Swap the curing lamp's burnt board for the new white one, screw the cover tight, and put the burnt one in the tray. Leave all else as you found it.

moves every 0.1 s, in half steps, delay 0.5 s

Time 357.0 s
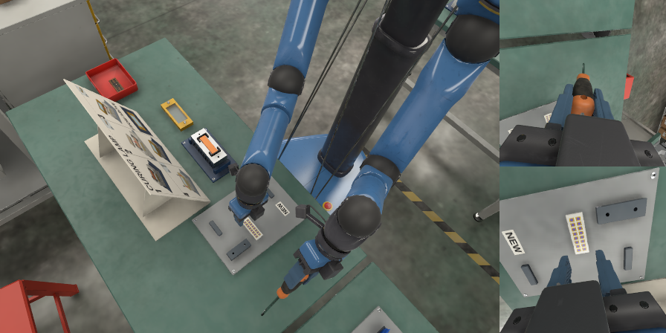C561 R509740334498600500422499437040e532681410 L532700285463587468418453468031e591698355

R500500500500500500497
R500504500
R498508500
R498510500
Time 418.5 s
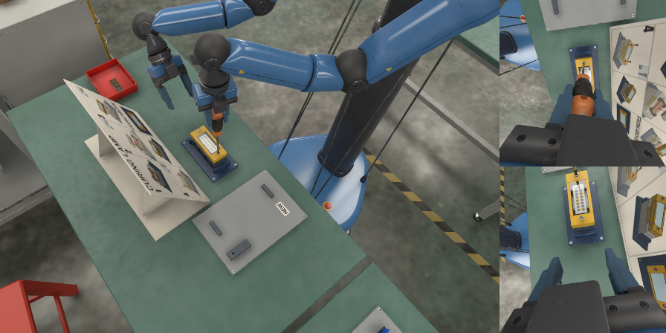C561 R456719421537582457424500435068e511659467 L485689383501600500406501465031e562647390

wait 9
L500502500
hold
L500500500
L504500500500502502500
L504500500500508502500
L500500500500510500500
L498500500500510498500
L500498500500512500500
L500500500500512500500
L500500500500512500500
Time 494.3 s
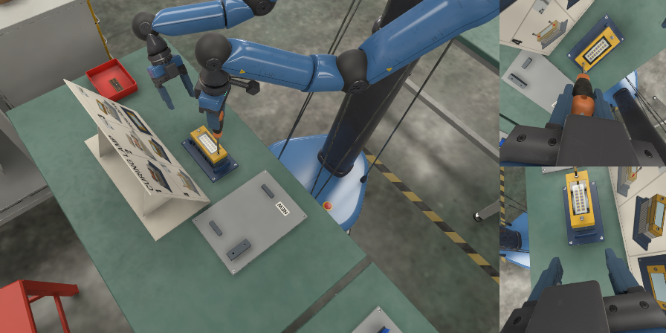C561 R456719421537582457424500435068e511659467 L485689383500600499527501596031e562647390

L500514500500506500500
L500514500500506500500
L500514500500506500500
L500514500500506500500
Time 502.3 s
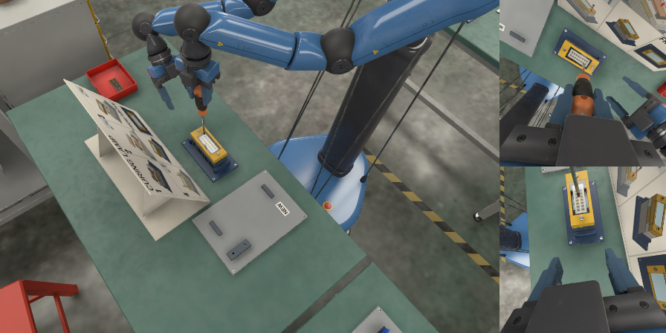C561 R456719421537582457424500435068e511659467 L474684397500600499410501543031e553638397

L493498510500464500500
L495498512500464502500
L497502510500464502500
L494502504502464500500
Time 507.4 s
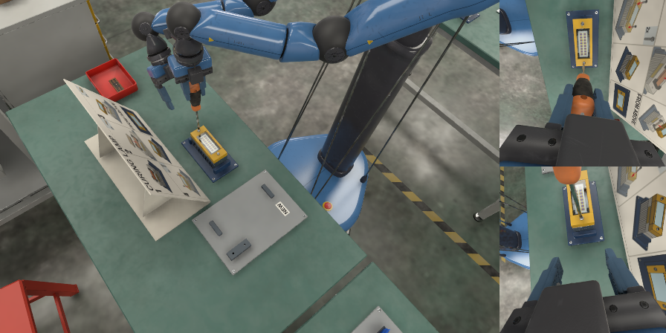C561 R456719421537582457424500435068e511659467 L469688403501600500410501457031e548633399

L500504500
hold
L500498500500500500500
hold
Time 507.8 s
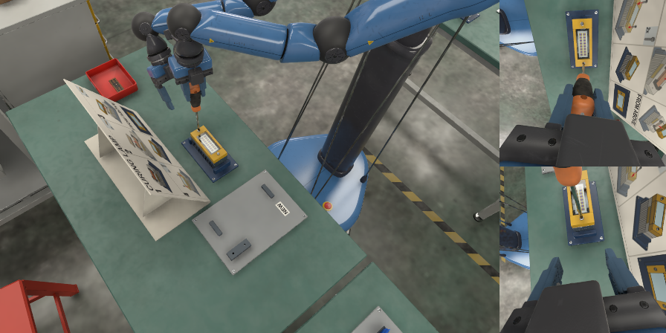C561 R456719421537582457424500435068e511659467 L469689403501600500410501457031e549633399

hold
hold
hold
L500500500
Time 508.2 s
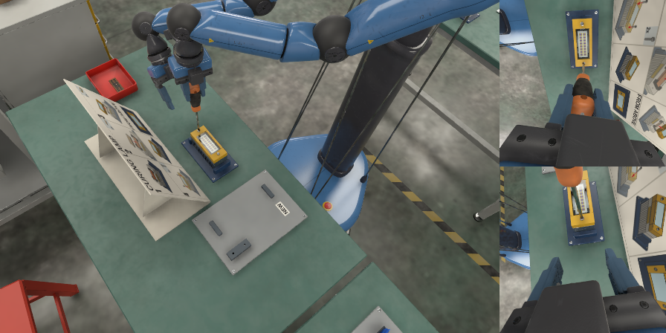C561 R456719421537582457424500435068e511659467 L469689403501600500410500457031e549633399

L500502500
L500504500
hold
hold
hold
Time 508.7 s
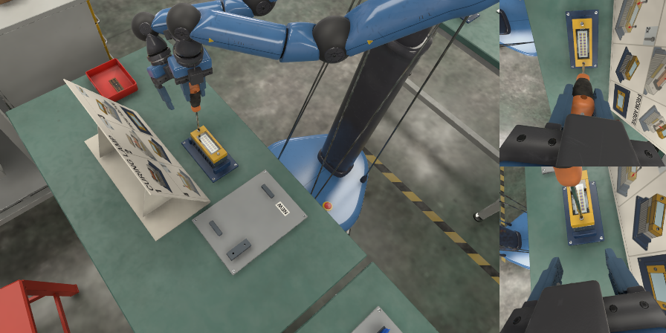C561 R456719421537582457424500435068e511659467 L469689403501600500410501457031e548633399

L500504502
hold
hold
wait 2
L502504500
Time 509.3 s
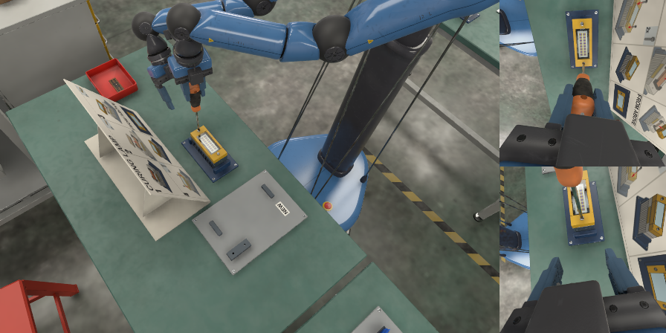C561 R456719421537582457424500435068e511659467 L469689403501600500410501457031e548633399

L502504498
hold
hold
hold
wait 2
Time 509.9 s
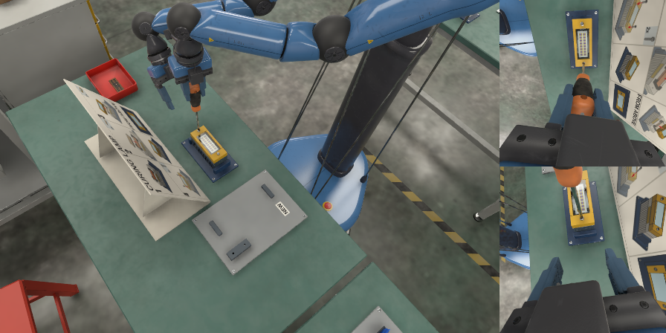C561 R456719421537582457424500435068e511659467 L469689403501600500410500457031e548633399

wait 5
L502504502
hold
hold
L500504500
hold
hold
L500504500
hold
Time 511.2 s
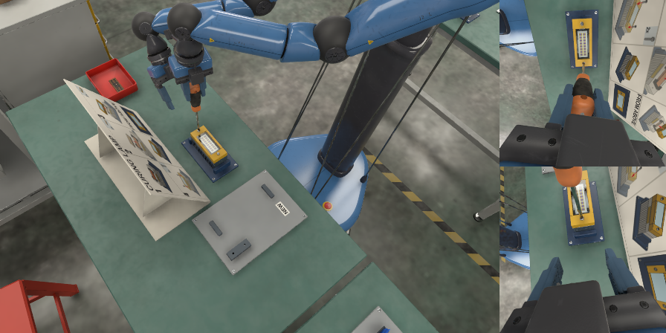C561 R456719421537582457424500435068e511659467 L469689403500600500410500457031e549633399

L500504498
hold
L500504500
hold
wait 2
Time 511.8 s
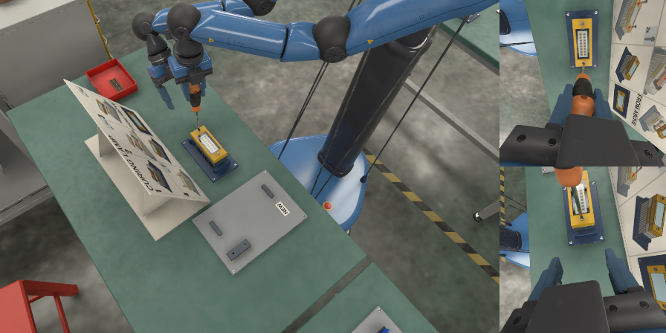C561 R456719421537582457424500435068e511659467 L469689403501600500410501457031e548633399

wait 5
L500498500
L500496500500500500500
L500494500
L500494500
L498494500500500498500
L498496500
hold
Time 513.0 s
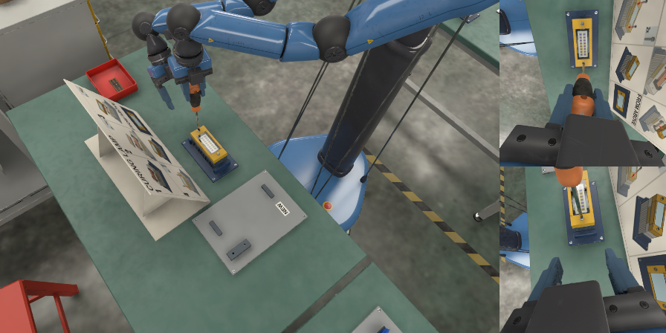C561 R456719421537582457424500435068e511659467 L469688403501600500410501457031e548633399

L500500500
hold
hold
hold
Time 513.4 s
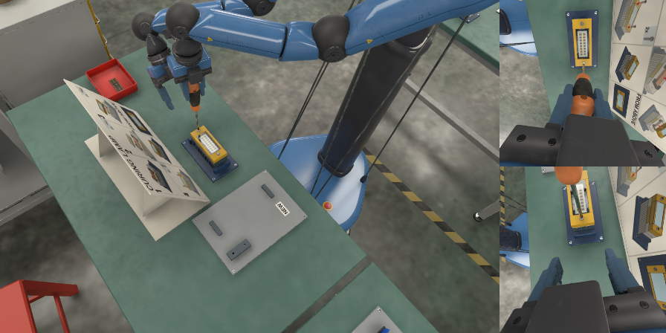C561 R456719421537582457424500435068e511659467 L468687403502600500410502457031e547632399

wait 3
L500500500
L500502500
L500504500
L502504500
L502504500
L500504500
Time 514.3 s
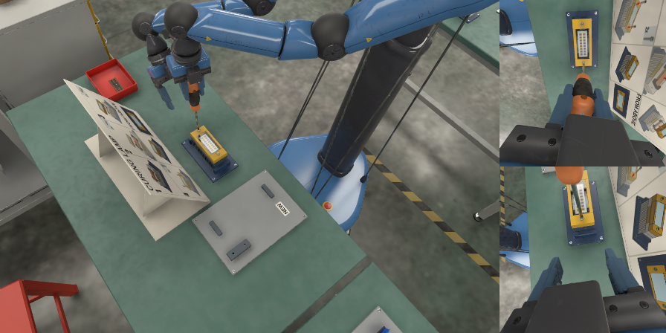C561 R456719421537582457424500435068e511659467 L468688403502600500410502457031e547632399

L500506500
hold
L500500500
hold
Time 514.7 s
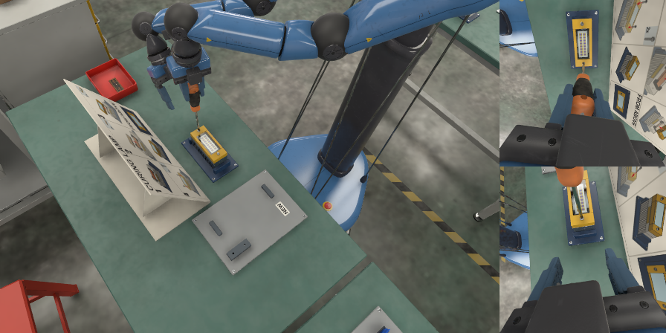C561 R456719421537582457424500435068e511659467 L469689403502600500410502457031e547632399

hold
hold
hold
L502498500
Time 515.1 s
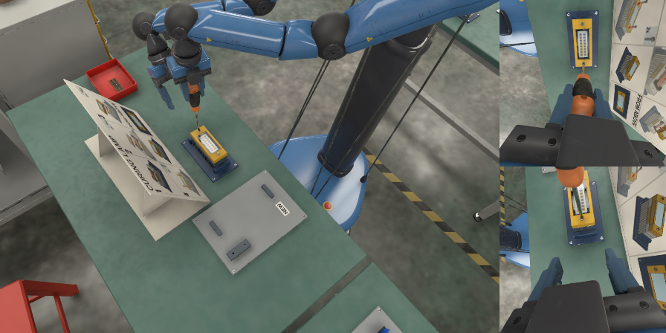C561 R456719421537582457424500435068e511659467 L469689403502600500410502457031e547632399

hold
hold
hold
hold
L500500500
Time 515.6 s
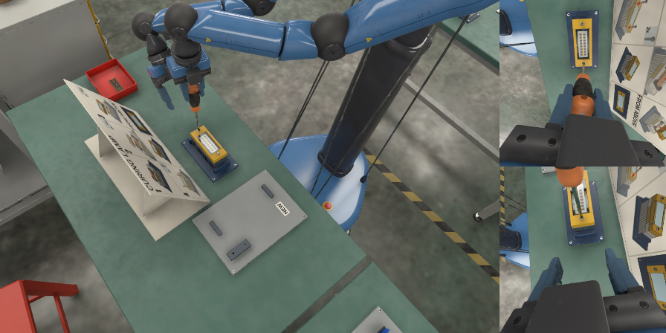C561 R456719421537582457424500435068e511659467 L469689403502600500410502457031e547632399

L500502500
L502504500
hold
L500504500500504500500
L498504500500510498500
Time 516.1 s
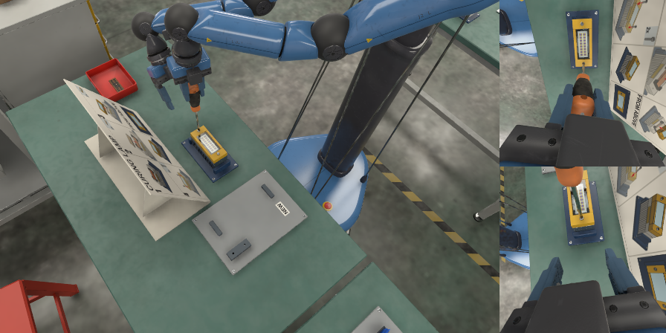C561 R456719421537582457424500435068e511659467 L469689403502600500410502457031e547632399

L500504500500514500500
L500504500500516500500
L500504500500516500500
L500504500500516500500
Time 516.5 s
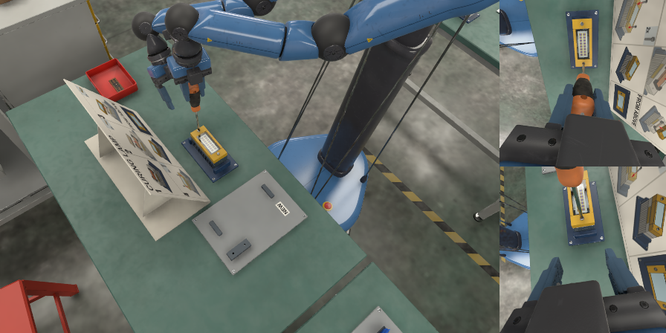C561 R456719421537582457424500435068e511659467 L469689403502600500409502458031e547632399

L500504500500516500500
L500504500500516500500
L500504502500518500500
L500504502500518500500
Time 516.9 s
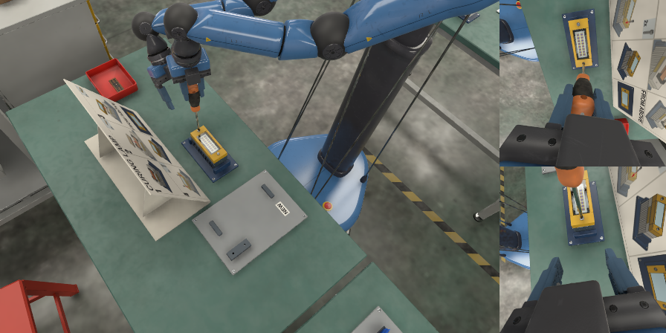C561 R456719421537582457424500435068e511659467 L468689403502600500405502469031e547631399

L504504498502516502500
L504504498502516502500
L500504500500516500500
L500504500500516500500
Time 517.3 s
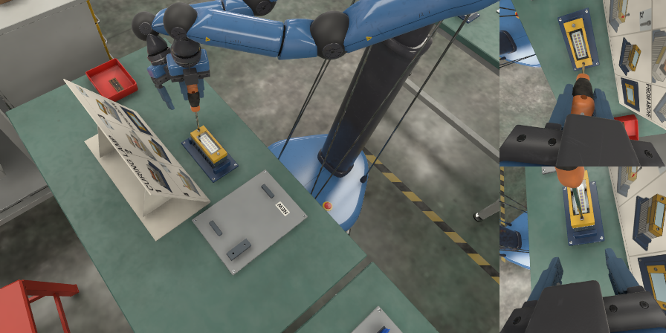C561 R456719421537582457424500435068e511659467 L468689403503600499402502481031e547631399

L500504500500516500500
L500504500500516500500
L500504500500516500500
L500504500500516500500
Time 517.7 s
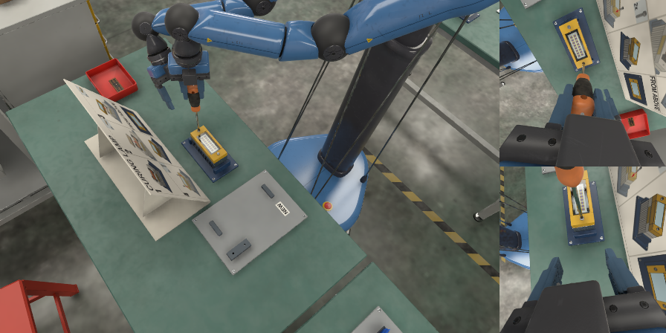C561 R456719421537582457424500435068e511659467 L469689403502600500400502493031e547631399

L500504500500518500500
L500504500500518500500
L500504500500516500500
L500504500500516500500
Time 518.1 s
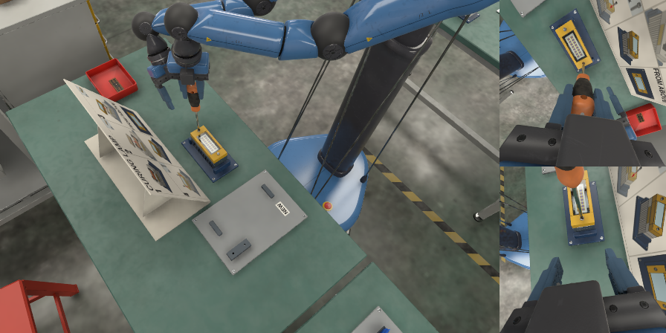C561 R456719421537582457424500435068e511659467 L468689403502600499400502505031e547631399

L500504500500516500500
L500504502500516500500
L500504502500516500500
L504504498502516502500
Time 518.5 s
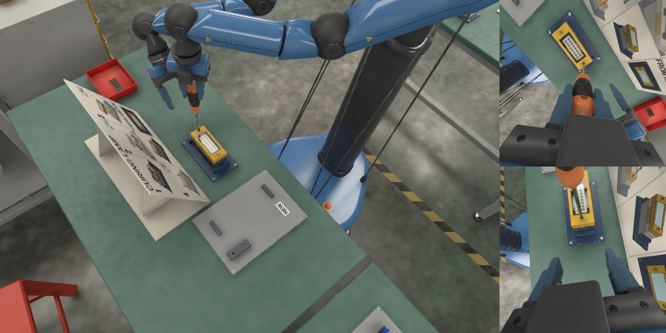C561 R456719421537582457424500435068e511659467 L468689403502600499401502517031e547631399

L504504498502516502500
L500504500500516500500
L500504500500518500500
L500504500500518500500
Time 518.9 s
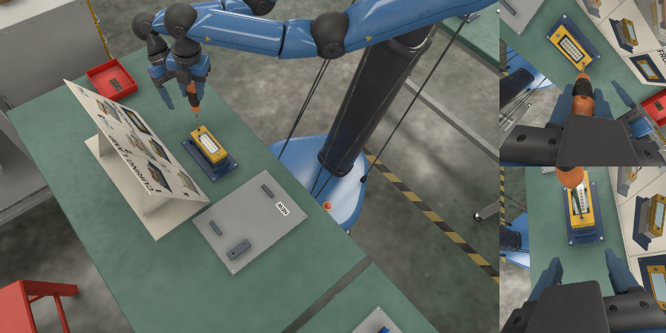C561 R456719421537582457424500435068e511659467 L468689403503600499404503529031e547631400

L500504500500516500500
L500504500500516500500
L500504502500516500500
L500504502500516500500
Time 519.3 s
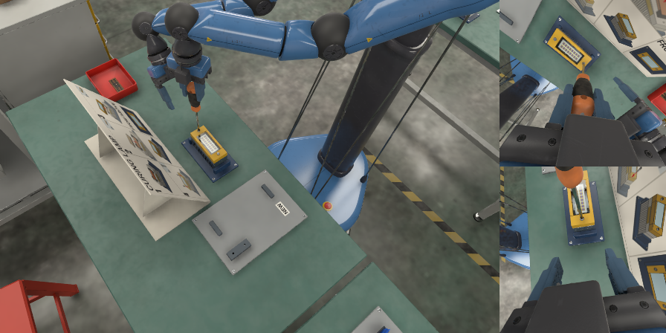C561 R456719421537582457424500435068e511659467 L469689403502600499409502541031e547632399

L500504498502516500500
L500504498502516500500
L500504502500516500500
L500504502500516500500
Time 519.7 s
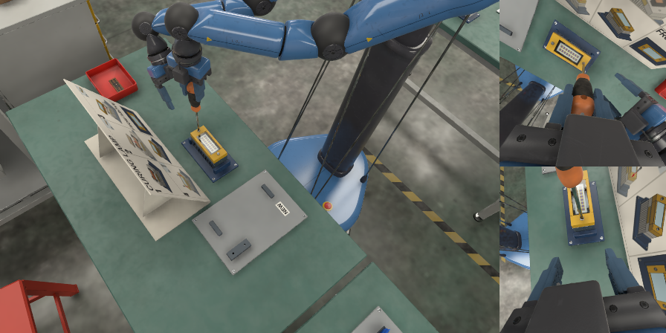C561 R456719421537582457424500435068e511659467 L468689403502600499414502551031e547631400

L500504498502516500500
L500504498502516500500
L500504502500516500500
L502504502500518502500
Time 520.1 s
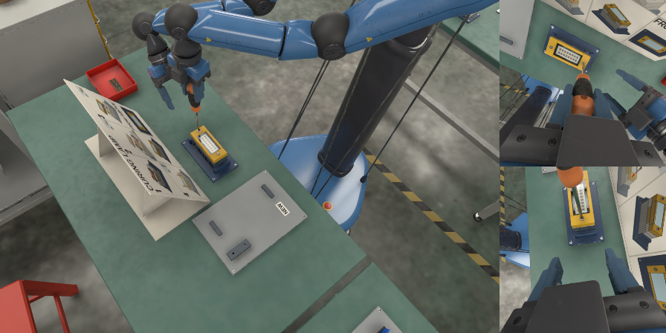C561 R456719421537582457424500435068e511659467 L468689403502600499421502561031e547631399

L502504502500518502500
L500504498502516500500
L500504498502516500500
L500504502500516500500
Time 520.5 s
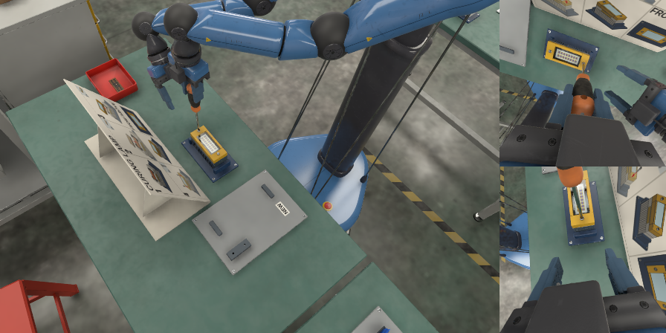C561 R456719421537582457424500435068e511659467 L468689403502600499429502570031e547631399

L500504502500516500500
L500504502500516500500
L500504498502516500500
L500504498502516500500
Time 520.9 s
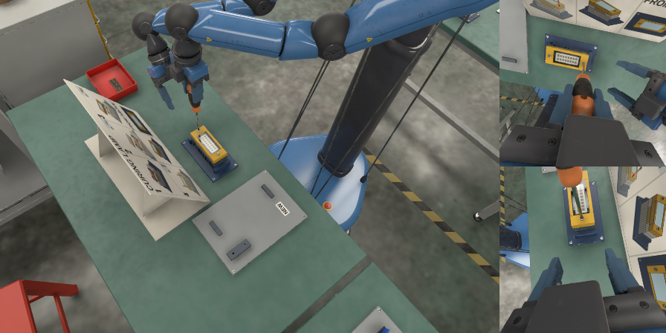C561 R456719421537582457424500435068e511659467 L468689403502600499438502579031e547632399

L500504502500516500500
L502504502500516502500
L502504502500518502500
L500504500502518500500
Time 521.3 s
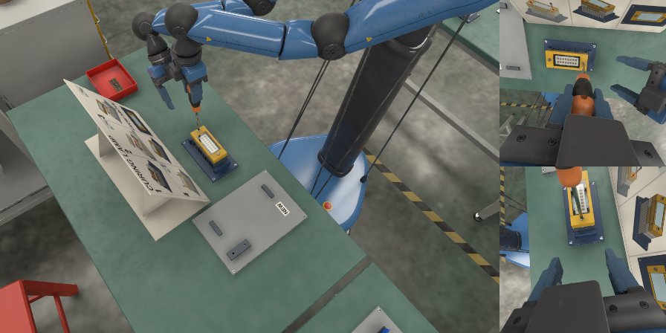C561 R456719421537582457424500435068e511659467 L468689403502600499448502585031e547631399

L500504498502516500500
L500504500502516500500
L500504502500516500500
L500504502500516500500
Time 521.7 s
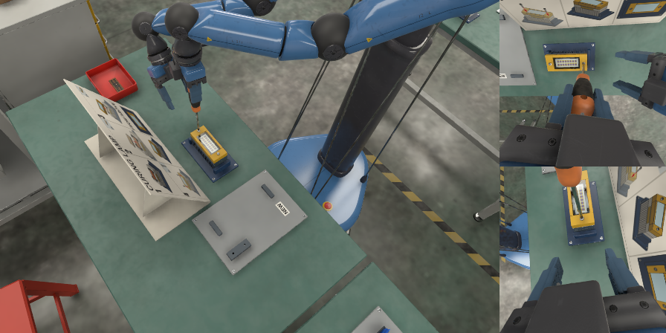C561 R456719421537582457424500435068e511659467 L468689403501600499459502591031e548632399

L500504502500516500500
L500504500502516500500
L500504500502516500500
L500504500502516500500
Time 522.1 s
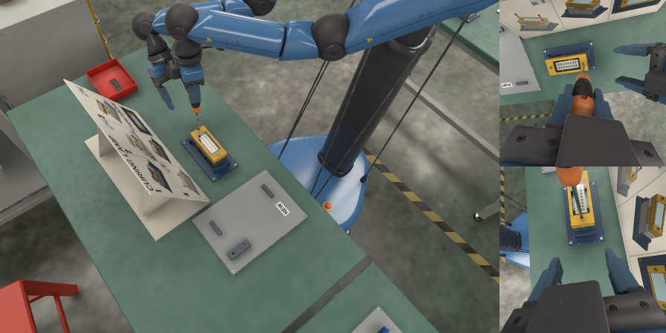C561 R456719421537582457424500435068e511659467 L468689403502600499470502596031e547632399

L502504502500518502500
L502504502500518502500
L500504500502516500500
L500504500502516500500
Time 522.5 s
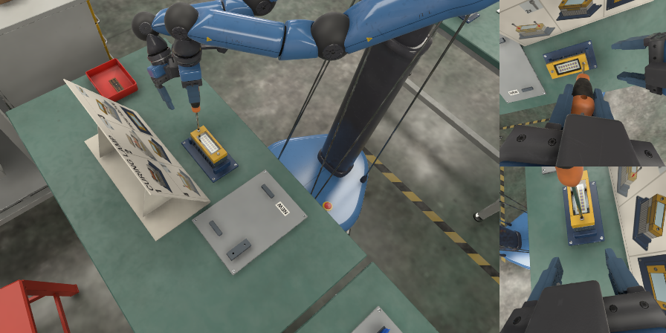C561 R456719421537582457424500435068e511659467 L468689403502600499482501598031e547631399

L500504504500516500500
L500504504500516500500
L500504500502516500500
L500504500502516500500
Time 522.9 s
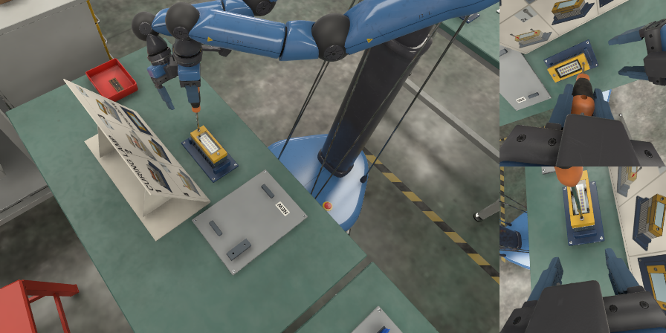C561 R456719421537582457424500435068e511659467 L468689403501600499495501600031e547632399

L500504500502516500500
L500504500502516500500
L500504500502516500500
L500504500502516500500
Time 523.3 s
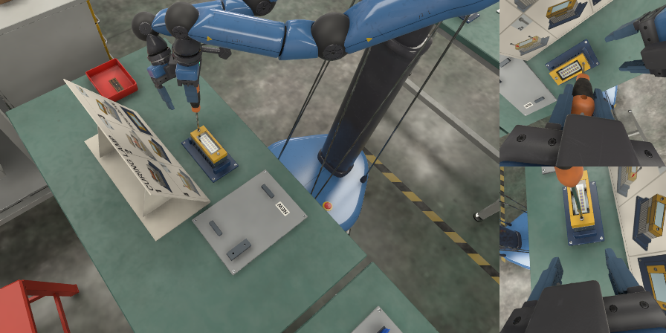C561 R456719421537582457424500435068e511659467 L468689403501600498507502600031e547632400

L502504500502518502500
L502504504500518502500
L500504504500516500500
L500504500502516500500
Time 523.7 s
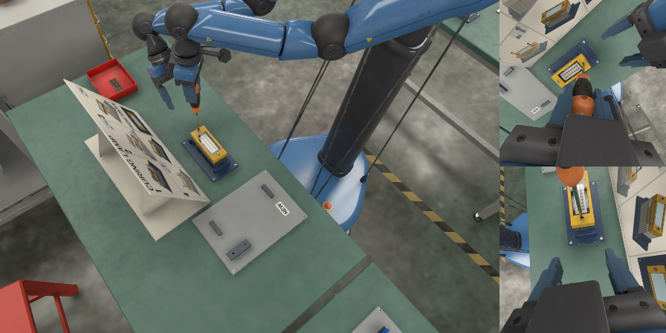C561 R456719421537582457424500435068e511659467 L468689403502600499518501598031e547631399

L500504500502516500500
L500504500502516500500
L500504500502516500500
L500504500502516500500
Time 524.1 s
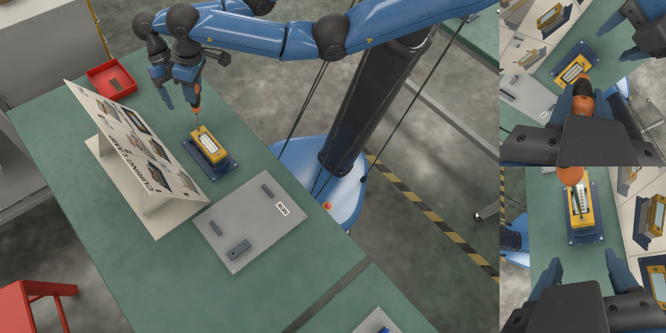C561 R456719421537582457424500435068e511659467 L468689403501600498531501595031e547632400

L500504504500516500500
L500504504500516500500
L500504500502516500500
L500504502502516500500
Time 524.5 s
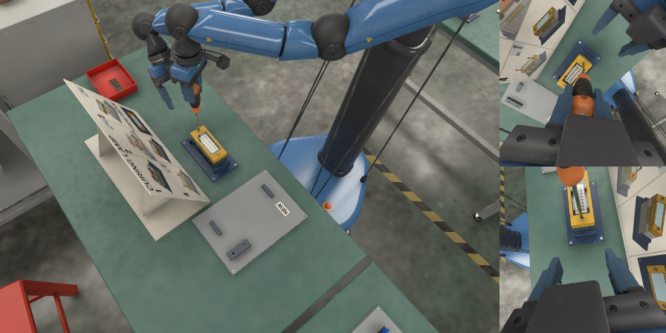C561 R456719421537582457424500435068e511659467 L468689403501600499542500591031e547632399

L504504500502518502500
L504504500502518502500
L500504500502516500500
L500504504500516500500
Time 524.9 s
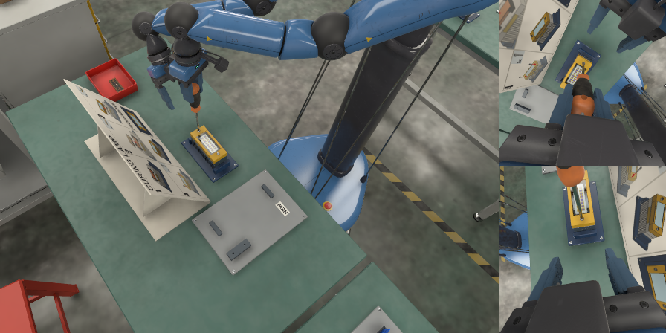C561 R456719421537582457424500435068e511659467 L468689403501600499552500585031e547631399

L500504500502516500500
L500504500502516500500
L500504500502516500500
L500504504500516500500
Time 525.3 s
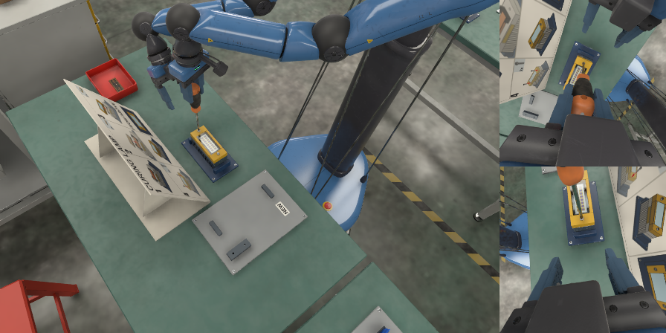C561 R456719421537582457424500435068e511659467 L468689403501600499563500578031e548632399

L500504500502516500500
L500504500502518500500
L500504500502518500500
L500504504500516500500
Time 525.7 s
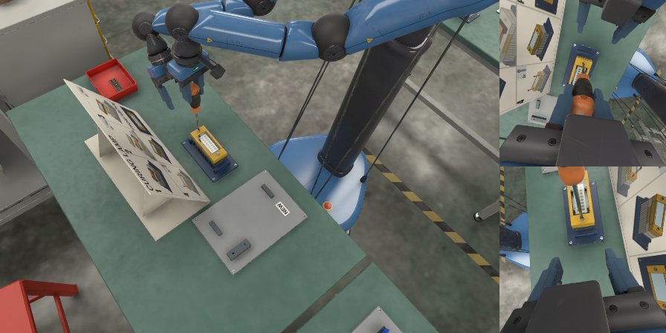C561 R456719421537582457424500435068e511659467 L468689403501600499572500570031e548632399

L500504504500516500500
L500504500502516500500
L502504502502516500500
L504504500502516502500
